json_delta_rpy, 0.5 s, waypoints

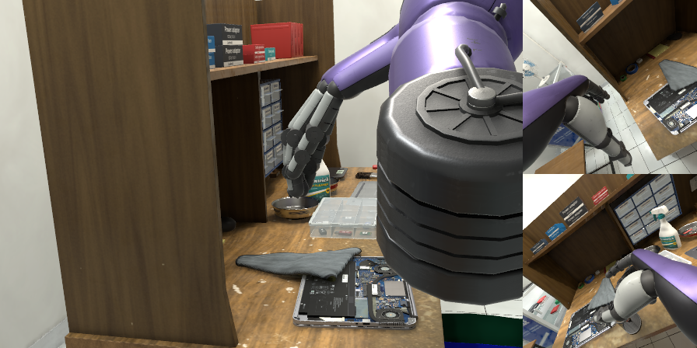R 597 -591 207, 40 85 -35, 91 -42 -1, 89, tips 26 14 222, 43 155 224, 4 103 194, -17 70 116, -37 69 104. L 662 -40 309, 0 0 -100, -100 0 0, 168, tips 26 18 216, 37 -182 218, 7 -183 219, -22 -184 213, -49 -181 180. Camera 598 770 502, 27 -94 -22, -96 -26 -6

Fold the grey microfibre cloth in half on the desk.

{"right": {"position": {"x": -0.1, "y": -0.1, "z": 0.1}, "grip": 1.00, "thumb": {"thumb_x": 1.0, "thumb_y": -32.0, "thumb_z": -5.0}, "index": {"index_x": 1.0, "index_y": 27.4, "index_z": -5.8}, "middle": {"middle_x": 3.1, "middle_y": 80.7, "middle_z": 25.4}, "ring": {"ring_x": 0.0, "ring_y": 0.0, "ring_z": -1.0}, "little": {"little_x": 0.4, "little_y": 0.0, "little_z": 0.2}}, "left": {"position": {"x": 0.0, "y": -0.1, "z": 0.1}}}
